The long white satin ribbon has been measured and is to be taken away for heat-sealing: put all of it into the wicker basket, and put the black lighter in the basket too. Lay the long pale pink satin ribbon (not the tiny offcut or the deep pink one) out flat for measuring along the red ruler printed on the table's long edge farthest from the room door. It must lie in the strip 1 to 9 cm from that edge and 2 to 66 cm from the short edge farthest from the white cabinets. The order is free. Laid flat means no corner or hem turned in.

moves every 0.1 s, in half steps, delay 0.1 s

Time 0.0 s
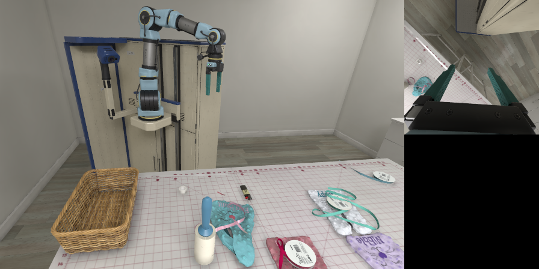C525 R513562512500600500559500580080e433481550

hold
R503504490500502500500
R508514475500506500495
R514528455500512500500
R520538436500518500496
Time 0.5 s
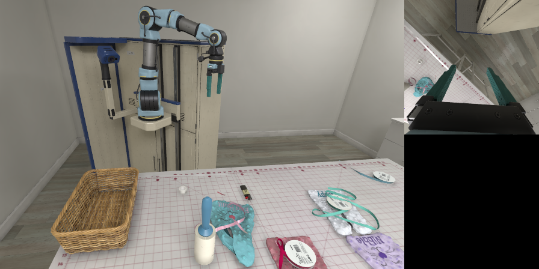C525 R515564508500600500562500578075e434481546

R527546419500522500500
R528550415500524500496
R528552413500524498500
R528554413498524498496
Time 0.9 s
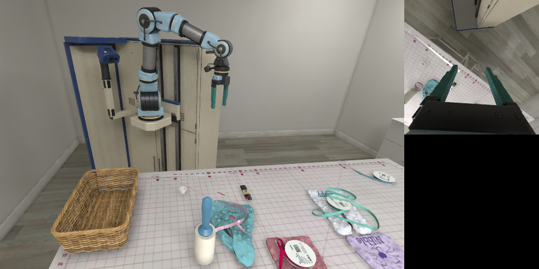C525 R520574491500600501574500567067e439483522

R528552413498524500500
R530552413500524500496
R530550415500524498500
R528552413498524498497
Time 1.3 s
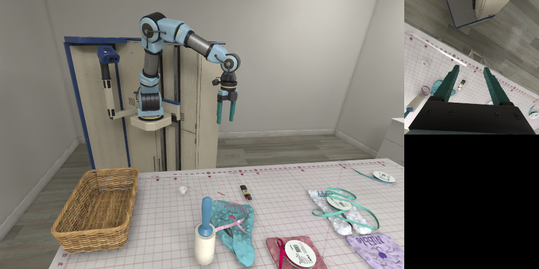C525 R527586472500600501585500552059e447491502

R528552413498524500500
R528550415498524500496
R528550413498524498500e536554438
R528552413498524498495e535560440
